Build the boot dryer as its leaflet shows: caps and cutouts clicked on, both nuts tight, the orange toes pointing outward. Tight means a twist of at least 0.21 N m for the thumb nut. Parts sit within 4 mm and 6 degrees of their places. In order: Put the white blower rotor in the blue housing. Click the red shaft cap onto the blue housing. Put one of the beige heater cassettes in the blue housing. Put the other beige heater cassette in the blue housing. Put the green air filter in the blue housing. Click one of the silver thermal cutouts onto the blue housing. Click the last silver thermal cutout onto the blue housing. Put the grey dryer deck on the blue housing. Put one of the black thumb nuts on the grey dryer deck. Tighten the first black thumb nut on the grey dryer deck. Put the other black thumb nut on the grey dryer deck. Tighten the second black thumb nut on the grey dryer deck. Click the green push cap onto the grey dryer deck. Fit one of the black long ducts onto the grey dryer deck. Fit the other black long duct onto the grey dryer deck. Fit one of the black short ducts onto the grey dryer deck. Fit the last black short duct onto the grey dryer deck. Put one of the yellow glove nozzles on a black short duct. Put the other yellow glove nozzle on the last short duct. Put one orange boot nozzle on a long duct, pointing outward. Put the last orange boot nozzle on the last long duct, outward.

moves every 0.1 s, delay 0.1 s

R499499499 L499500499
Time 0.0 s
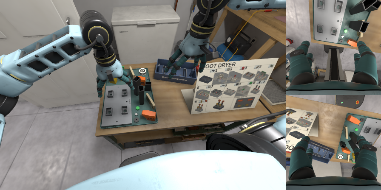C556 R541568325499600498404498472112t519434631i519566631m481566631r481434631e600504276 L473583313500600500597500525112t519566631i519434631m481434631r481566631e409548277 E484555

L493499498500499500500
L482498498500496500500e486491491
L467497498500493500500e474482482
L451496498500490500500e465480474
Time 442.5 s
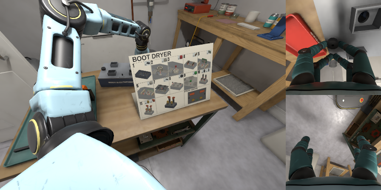C549 R604570244497600500425498567112t519434631i519566631m481566631r481434631e594506168 L500592396503596526401499514022t518518630i519479631m481494629r481506629e448518328 E542548

L502499498500526500500
L502499498500525500500
L502499498500525500500
L501499497500526500500
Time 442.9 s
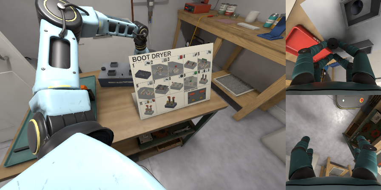C549 R604570244497600500425498567112t519434631i519566631m481566631r481434631e594506168 L501592396510597524409499541021t518517630i519480631m481494629r481505629e445520328 E542548

L501499497500526500500
L501499497500526500500
L501499497500526500500
L501499497500526500500
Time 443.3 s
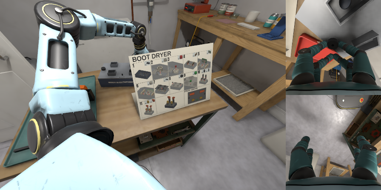C549 R604570244497600500425498567112t519434631i519566631m481566631r481434631e594506168 L503592395516597520424499565021t518517630i519480631m481494629r481505629e442523329 E542548

L501499497500526500500
L501499496500526500500
L500499496501526500500
L500499496501525500500
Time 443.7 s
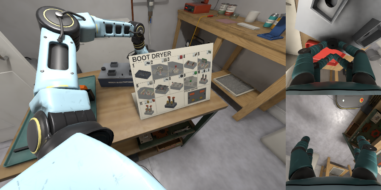C549 R604570244497600500425498567112t519434631i519566631m481566631r481434631e594506168 L504592395521597515445499583021t518517630i519480631m481494629r481505629e441525330 E542548

L500499496500525500500
L500500496500525500500
L499500496500526500500
L499499495500526500500
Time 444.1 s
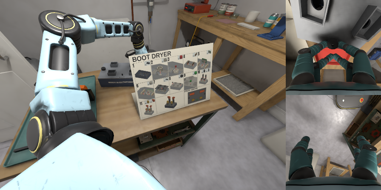C549 R604570244497600500425498567112t519434631i519566631m481566631r481434631e594506168 L504592394525596509469499595021t518517630i519480631m481494629r481505629e441527331 E542548

L499499495500526500500
L499499495500526500500
L499499496500526500500
L499499496500526500500
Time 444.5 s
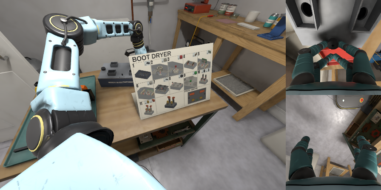C549 R604570244497600500425498567112t519434631i519566631m481566631r481434631e594506168 L505592392526596502497499600021t518518630i519480631m481494629r481505629e442529332 E542548

L498499496500526500500e508507505
L498499496500526500500e509507505
L498499496500525500500
L498499496500525500500
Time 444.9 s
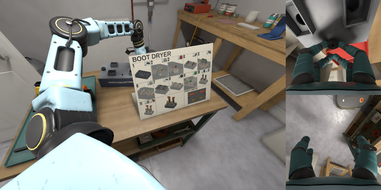C549 R604570244497600500425498567112t519434631i519566631m481566631r481434631e594506168 L505592391526596494525499597021t518518630i519480631m481494629r481505629e444531333 E542548

L497499496501525500500e514500503
L497499497501526500500e515499503
L497499497501526500500
L497499497500526501500
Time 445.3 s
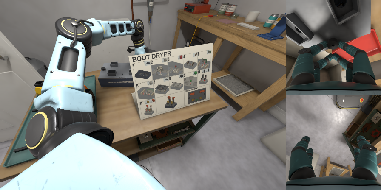C549 R604570244497600500425498567112t519434631i519566631m481566631r481434631e594506168 L504592390524596487550499586021t518518630i519480631m481494629r481505629e447531334 E542548

L497499497500526501500
L497499497500526501500
L497499497500526500500
L497499497500525500500
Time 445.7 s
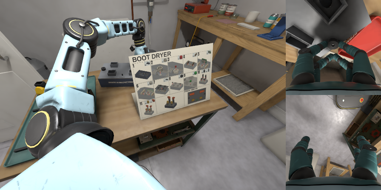C549 R604570244497600500425498567112t519434631i519566631m481566631r481434631e594506168 L503592389519596481573499569021t518518630i519480631m481494629r481505629e451532335 E542548

L496499498500525500500
L496499498501526500500
L496499498501524500500
L497499498501518500500
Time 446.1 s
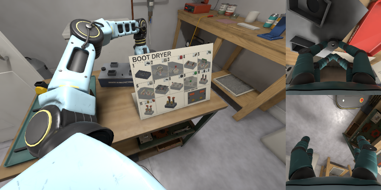C549 R604570244497600500425498567112t519434631i519566631m481566631r481434631e594506168 L502592388513596477589499547021t518518630i519480631m481494629r481505629e455533335 E542548

hold
hold
hold
hold
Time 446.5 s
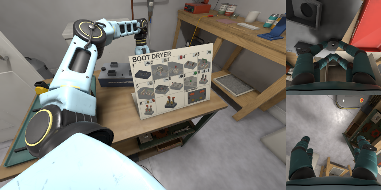C549 R604570244497600500425498567112t519434631i519566631m481566631r481434631e594506168 L502592387510596475595499532022t518518630i519480631m481494629r481505629e457533336 E542548

hold
Lt500494499i500510497m500507497r500493497
Lt499500500i500501500m500501500r500501500
Lt500502500i500498500m500498500r500502500
Lt500504500i500496500m500496500r500504500
Lt500508500i500492500m500485501r500514501
Lt500509500i500492500m500484501r500516501
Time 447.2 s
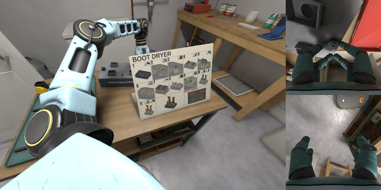C549 R604570244497600500425498567112t519434631i519566631m481566631r481434631e594506168 L502592387510597476595499532028t518522631i519477631m481492629r481509629e457533336 E542548

Lt500504500i500497500m500486501r500514501
Lt500499500i500501500m500492501
Lr500504500
Lm500497500
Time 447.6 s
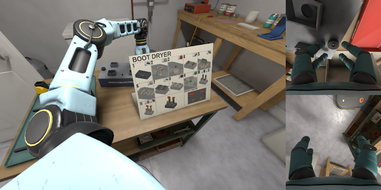C549 R604570244497600500425498567112t519434631i519566631m481566631r481434631e594506168 L502592387509597476595499532037t518527631i519473631m481477631r481524631e457533336 E542548

Lm500498500
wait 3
L500499499500492500500
L501499500500485500500
L501499500500478500500
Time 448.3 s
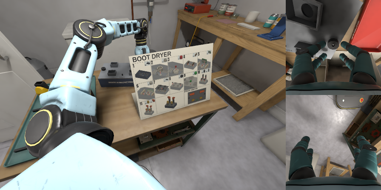C549 R604570244497600500425498567112t519434631i519566631m481566631r481434631e594506168 L502592388510597476594499535035t518525631i519474631m481475631r481525631e457533335 E542548

L502498500500475500500
L502498500500474500500
L502498500500474500500
L502499501500474500500e489500499
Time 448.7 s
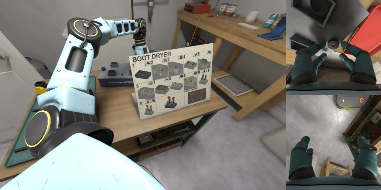C549 R604570244497600500425498567112t519434631i519566631m481566631r481434631e594506168 L503592388516597479581499558035t518525631i519474631m481474631r481525631e454532335 E542548

L502499502500474500500
L502499502500474500500
L501500502500474500500
L501500501500474500500
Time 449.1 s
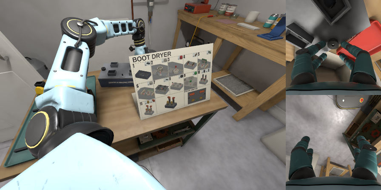C549 R604570244497600500425498567112t519434631i519566631m481566631r481434631e594506168 L504592389521597485562499579035t518525631i519474631m481474631r481525631e450532334 E542548

L500500501500475499500
L500499501500475499500
L500499502500475500500
L501499502500474500500
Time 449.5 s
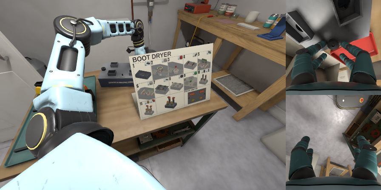C549 R604570244497600500425498567112t519434631i519566631m481566631r481434631e594506168 L504592390525596491538499593035t518525631i519474631m481474631r481525631e447530333 E542548

L501499502500474500500
L501499502500474500500
L500499501500474500500
L500499501500474500500
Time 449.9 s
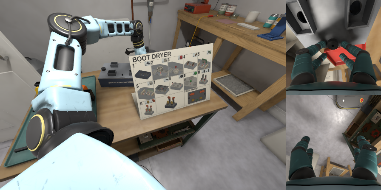C549 R604570244497600500425498567112t519434631i519566631m481566631r481434631e594506168 L505592392526597498510499599035t518525631i519474631m481474631r481525631e444529332 E542548

L500499501500474500500
L499499502500474500500
L499499502500474500500e497496497
L499499502500475500500
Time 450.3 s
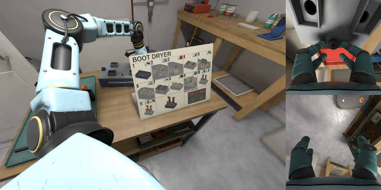C549 R604570244497600500425498567112t519434631i519566631m481566631r481434631e594506168 L505592393526597506482499598035t518525631i519474631m481474631r481525631e443526331 E542548

L498499502500476500500
L499499501500482500500
L499499500
hold
